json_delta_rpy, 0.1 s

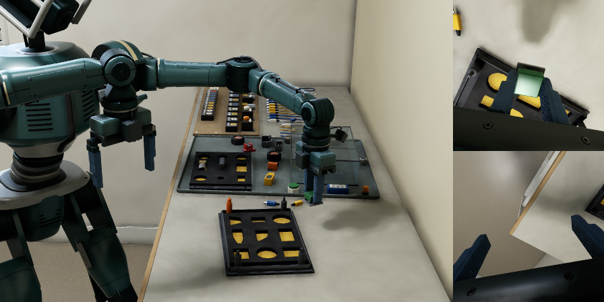R 465 -64 269, 0 0 -100, 0 100 0, 110. L 552 414 97, 0 0 -100, 94 -33 0, 31. Base. Camera 1444 -708 772, -68 64 -37, 68 73 0

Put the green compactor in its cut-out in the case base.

{"left": {"position": {"x": 3.1, "y": -7.6, "z": -0.1}, "rotation": {"roll": 0.0, "pitch": 0.0, "yaw": -0.7}, "grip": 0.00}}
